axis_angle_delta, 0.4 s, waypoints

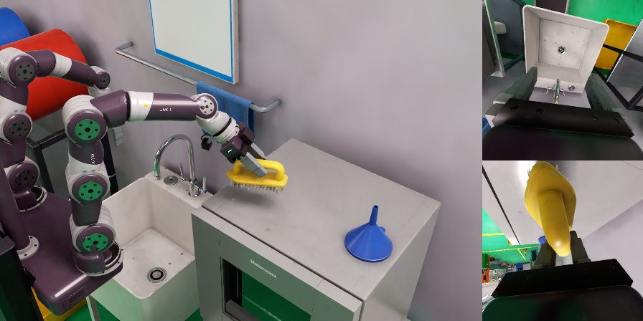R 416 -464 1540, 35 -57 -74, 89 46 7, 30. L 395 189 1370, 0 0 -100, 0 100 0, 94. Camera -392 -1087 2308, 61 53 -59, 65 -76 -1

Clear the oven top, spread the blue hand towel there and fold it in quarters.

right position: 7.1 11.6 0.0; rotation: 0.04 0.00 1.00 26.2; gripper: 0.0
left position: 0.0 0.0 0.0; rotation: -0.75 -0.66 -0.04 0.1
